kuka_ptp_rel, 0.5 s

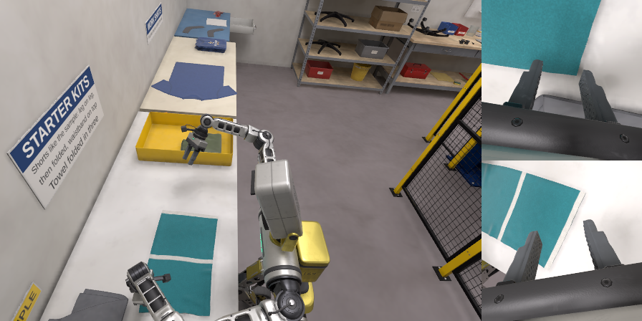R joints -2 103 16 86 130 -80 -28, 430 -437 1111, 39 46 -80, 54 -82 -21, 50. L joints 91 22 -100 73 94 -81 -130, 530 105 883, 0 0 -100, 1 100 0, 44. Torso joints 378. Base. Camera 295 496 2010, -9 -72 -68, -99 3 11

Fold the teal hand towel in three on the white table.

R: PTP_REL {A1 23.00, A2 -21.28, A3 -19.63, A4 4.96, A5 -0.45, A6 2.95, A7 23.48}
